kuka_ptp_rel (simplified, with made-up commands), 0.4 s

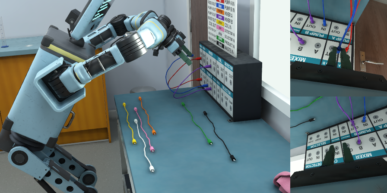R joints 150 23 -100 93 -104 81 -102, 635 -104 1076, 65 -9 -76, 13 99 -1, 24. L joints 146 22 -101 81 -102 73 -118, 686 104 1065, 63 1 -77, 0 100 1, 13. Torso joints 341. Base. Camera 220 -1929 1540, 11 94 -32, 99 -13 -6

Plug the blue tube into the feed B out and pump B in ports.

R: PTP_REL {A1 0.28, A2 1.48, A3 0.10, A4 1.32, A5 0.03, A6 0.14, A7 -0.20}
L: PTP_REL {A1 -1.48, A2 -3.48, A3 -0.23, A4 -2.97, A5 -0.88, A6 -0.65, A7 0.90}
L: GRIP(0.0)
